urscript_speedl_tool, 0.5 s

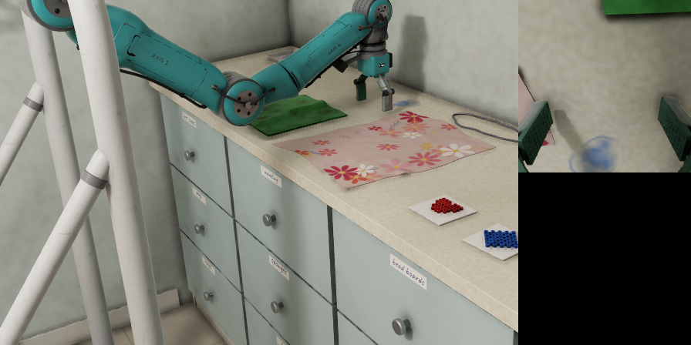R 235 589 1704, 0 100 0, -46 0 89, 96. Camera 600, -3 40 92, 100 9 0

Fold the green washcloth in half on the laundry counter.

speedl(in_tool([0.011, 0.010, -0.043, 0.00, -0.25, 0.00]), a=5)
rq_move(0)
